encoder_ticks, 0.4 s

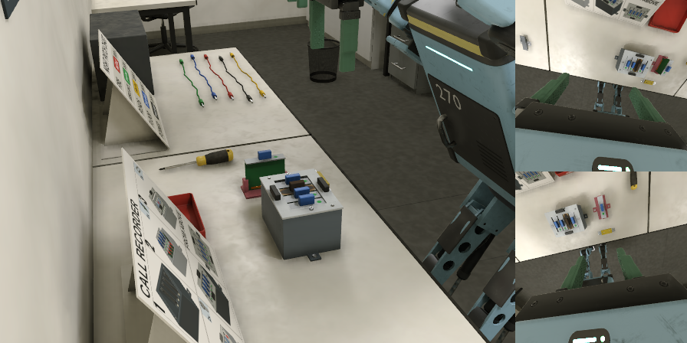R joints 151 34 -84 92 -56 113 -113, 423 -171 462, 0 0 -100, 0 -100 0, 56. L joints 150 32 -89 76 -64 115 -129, 496 212 463, 0 0 -100, 0 -100 0, 110. Torso joints 423. Base. Camera 794 965 702, -20 -85 -48, -97 25 -4
3771,2437,1091,3097,1407,3337,760,56,3754,2415,1037,2918,1321,3361,575,110,423,0,0,2048

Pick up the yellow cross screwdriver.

3696,2503,1054,3138,1322,3284,692,56,3753,2415,1037,2918,1321,3360,574,110,424,0,0,2048
